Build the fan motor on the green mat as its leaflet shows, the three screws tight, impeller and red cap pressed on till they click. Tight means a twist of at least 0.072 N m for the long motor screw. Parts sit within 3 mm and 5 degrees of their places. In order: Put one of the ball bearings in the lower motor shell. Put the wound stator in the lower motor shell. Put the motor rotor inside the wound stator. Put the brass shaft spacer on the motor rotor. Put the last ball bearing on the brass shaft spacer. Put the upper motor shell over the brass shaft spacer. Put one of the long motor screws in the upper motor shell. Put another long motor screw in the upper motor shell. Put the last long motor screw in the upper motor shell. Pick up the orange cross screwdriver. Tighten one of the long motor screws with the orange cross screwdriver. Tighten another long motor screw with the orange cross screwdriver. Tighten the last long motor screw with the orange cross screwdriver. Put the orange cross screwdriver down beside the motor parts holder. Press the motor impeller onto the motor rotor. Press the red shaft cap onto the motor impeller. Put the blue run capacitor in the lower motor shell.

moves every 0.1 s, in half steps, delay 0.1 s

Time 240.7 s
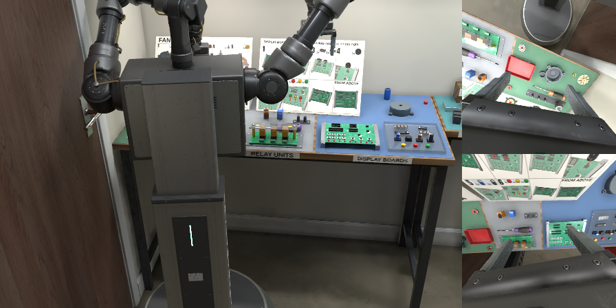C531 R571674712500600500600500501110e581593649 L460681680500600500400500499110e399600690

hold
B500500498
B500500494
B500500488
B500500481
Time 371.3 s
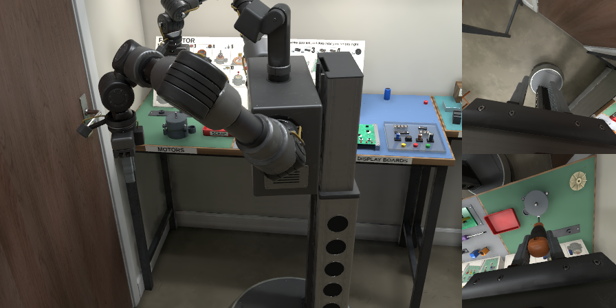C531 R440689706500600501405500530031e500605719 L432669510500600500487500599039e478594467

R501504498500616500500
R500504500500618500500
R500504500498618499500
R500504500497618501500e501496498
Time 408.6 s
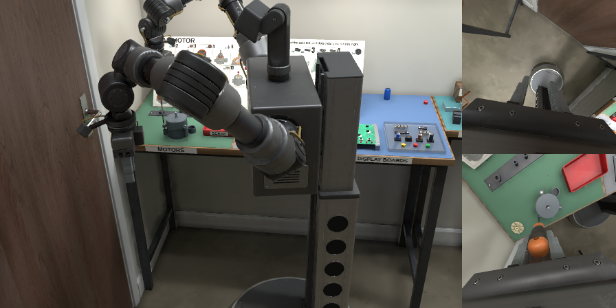C531 R426688691500600500590501457031e484600709 L432669511500600500487500599039e478594467

R503508499500544500500e495514511
R500504500500586500500e496516514
R497502501500612500500
R496502502500616500500
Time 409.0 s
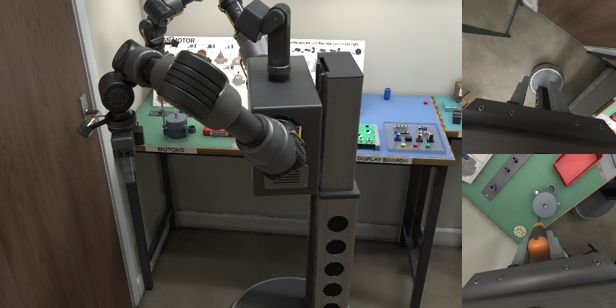C531 R426689691500600500576501435031e484602710 L433669510500600500487500599039e478594466

R497502501500618500500
R499502502502618501500
R500502500502616501500
R501502503502616501500e499518513
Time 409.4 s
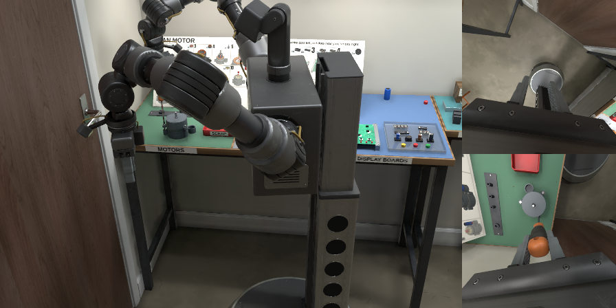C531 R426689691501600500506500400031e483604711 L432669510500600500487500599039e478594466

R499502502502618501500
R501502503500616500500
R501502503500616500500e499498497
R502502501500616500500
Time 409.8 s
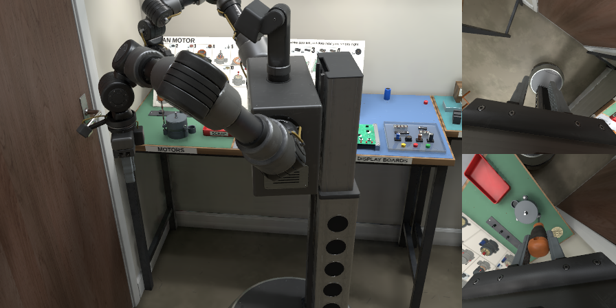C531 R426689691500600500432500426031e482606713 L432669510500600500486500599039e478594467

R500502500501616498500
R500502500501618498500
R500502500501618498500e498494496
R502502501500616500500
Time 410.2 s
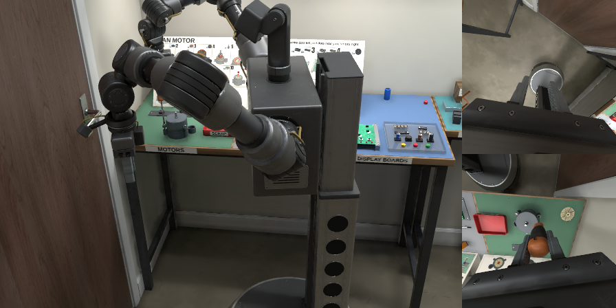C531 R426689691500600500400500497031e482607713 L432669510500600500486500599039e478594467

R502502501500614500500
R500502500500616500500
R500502500498618499500e499498497
R500502500498618499500
